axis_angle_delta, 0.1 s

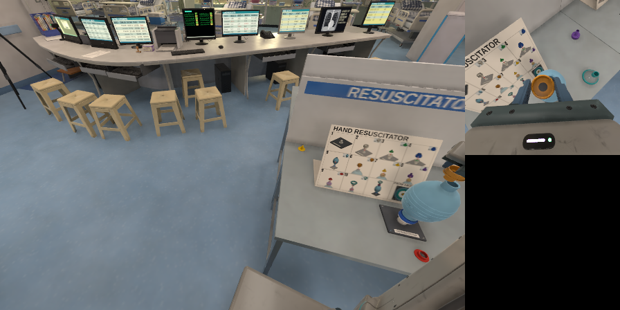R 605 -277 327, 56 -30 -77, -47 -88 -1, 47. Base. Camera -1 184 736, 65 30 -70, 42 -91 0

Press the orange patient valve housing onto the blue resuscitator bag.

position: 0.8 -2.4 0.1; rotation: -0.63 -0.35 -0.70 0.8; gripper: 3.4
base: 0.0 0.0 0.0
